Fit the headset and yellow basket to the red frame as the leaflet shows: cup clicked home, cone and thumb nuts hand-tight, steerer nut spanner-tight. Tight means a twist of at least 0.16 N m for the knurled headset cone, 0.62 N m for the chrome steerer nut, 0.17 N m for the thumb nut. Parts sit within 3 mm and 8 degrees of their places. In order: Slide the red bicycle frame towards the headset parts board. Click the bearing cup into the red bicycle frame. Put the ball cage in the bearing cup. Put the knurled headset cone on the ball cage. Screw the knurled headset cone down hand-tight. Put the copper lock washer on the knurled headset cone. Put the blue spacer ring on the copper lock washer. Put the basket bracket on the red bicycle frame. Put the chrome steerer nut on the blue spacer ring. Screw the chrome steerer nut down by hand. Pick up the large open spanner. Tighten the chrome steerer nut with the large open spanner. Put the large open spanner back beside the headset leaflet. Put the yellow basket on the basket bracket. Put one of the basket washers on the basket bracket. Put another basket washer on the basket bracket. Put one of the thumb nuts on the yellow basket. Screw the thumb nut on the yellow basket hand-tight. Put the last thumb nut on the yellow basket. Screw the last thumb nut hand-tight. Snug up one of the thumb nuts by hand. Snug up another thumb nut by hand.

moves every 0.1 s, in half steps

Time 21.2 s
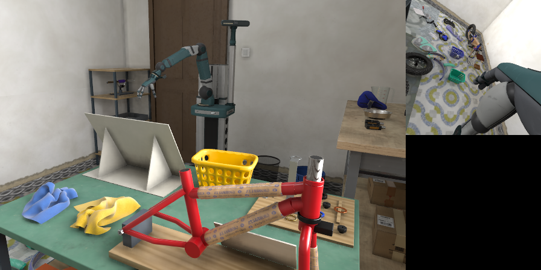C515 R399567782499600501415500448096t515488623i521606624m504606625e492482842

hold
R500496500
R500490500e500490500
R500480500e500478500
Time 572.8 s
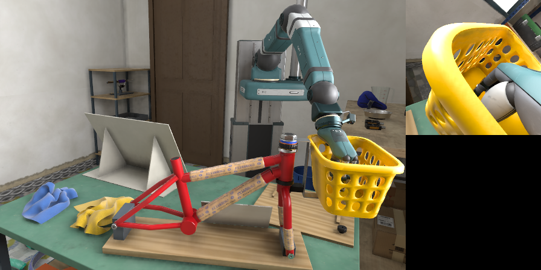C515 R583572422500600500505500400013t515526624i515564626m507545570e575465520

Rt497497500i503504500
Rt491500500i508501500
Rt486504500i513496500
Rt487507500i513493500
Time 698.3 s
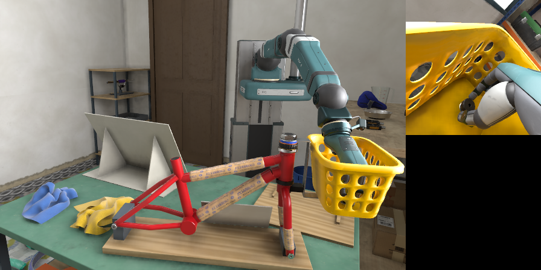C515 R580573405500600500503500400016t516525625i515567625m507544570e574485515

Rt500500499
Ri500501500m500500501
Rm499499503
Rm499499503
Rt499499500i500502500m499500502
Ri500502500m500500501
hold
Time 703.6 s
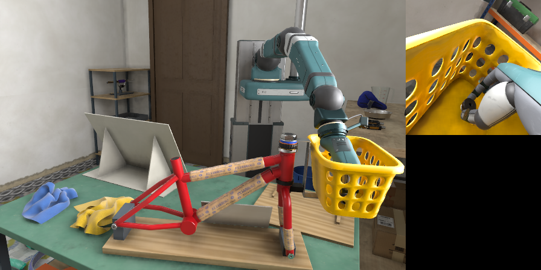C515 R580573405513599498484501401008t513530624i516561625m506545563e573483515

Rt503508498i501493498
R500500500500498502500t500499500i500501500
Rt500497500i500503500
Rt500495500i500505500
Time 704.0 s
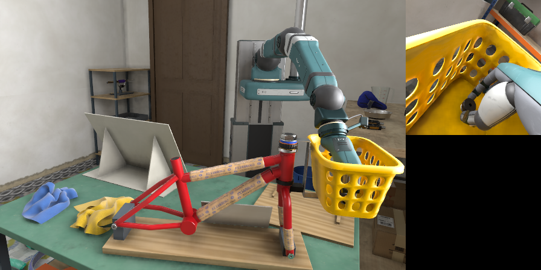C515 R580573405512599499486501401012t512527624i516564625m506545563e573484515

Rt502493500i500508500m500499505
Rt502495500i499507500m500498507
Ri499504500m500499509
Rt501500500
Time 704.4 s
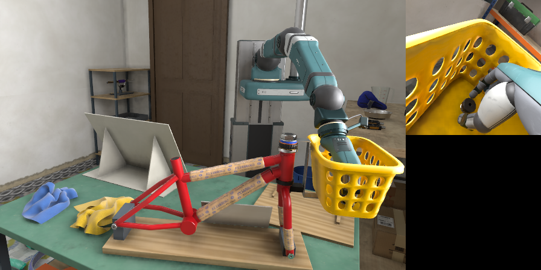C515 R580573405512599499486501401020t514522624i515571625m506543571e573484515

Rm500501504
Rm500500502
R500498500499494504500m500500502
R502498500500486510500
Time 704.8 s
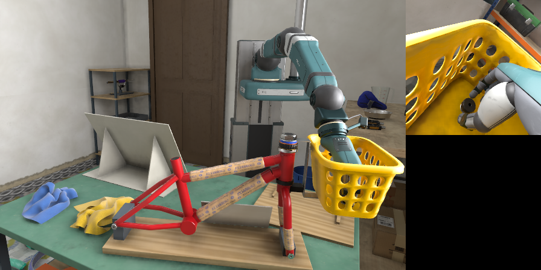C515 R580573405510600499489500401020t515522624i515571625m506543574e573483515

R502500500501480514500t501504500i501496500m500501500
R502500500499478516500t501500500i500501500m500500501
R502500500499476516500t500504500i500496500m500500499
R504498499499476516500t500499500i499501500m500500501
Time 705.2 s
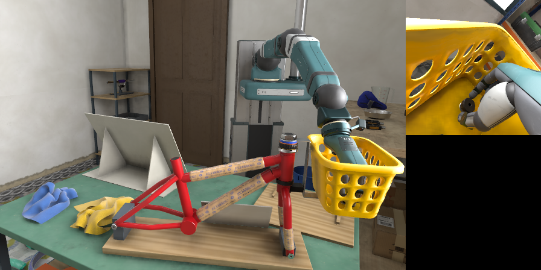C515 R580573405498600500505500400017t515524624i515569625m506543574e574484515

R504500501499476516500
R504500499500476518500
R502500500500476518500
R502500502499476516500
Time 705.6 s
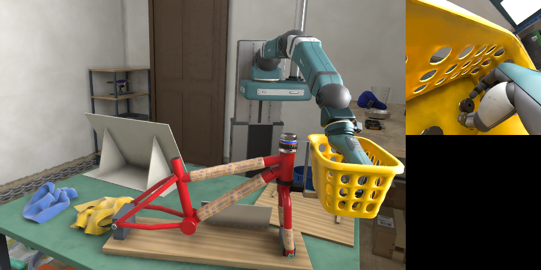C515 R580573405485599498523501403019t515523624i515571625m506544574e575485515

R504500501501480514500t501504500i501495500m500500499
R502500502500486510500t500499500i501500500m499500500
R502500500499492506500t500503500i500496500m500500499
Rt500499500i500502500m500500501
